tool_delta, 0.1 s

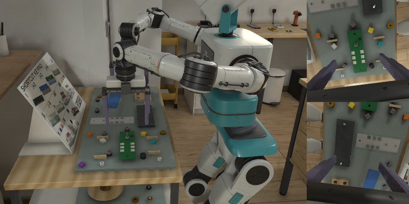R -97 524 1247, 0 100 0, -100 0 -8, 128. L -88 530 979, 0 100 0, 100 0 8, 128. Base. Camera 653, 0 42 91, 100 -1 0

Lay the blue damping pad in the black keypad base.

R467516511500500503460 L501500531500500500464 B500500500
